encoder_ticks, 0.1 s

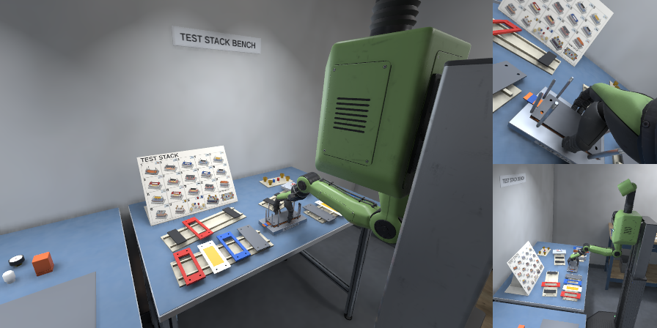R joints -10 4 110 -61 5, 432 -180 37, 2 -1 -100, 100 -5 2, 54, tips 16 12 124, 24 81 126, 6 81 126, -10 43 55. Torso joints 829. Base. Camera -155 441 559, 77 -55 -32, -58 -81 1
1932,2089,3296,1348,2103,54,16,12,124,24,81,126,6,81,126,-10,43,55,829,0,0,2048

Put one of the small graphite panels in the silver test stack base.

1931,2089,3297,1348,2102,57,16,10,124,24,83,125,6,83,126,-10,43,55,829,0,0,2048
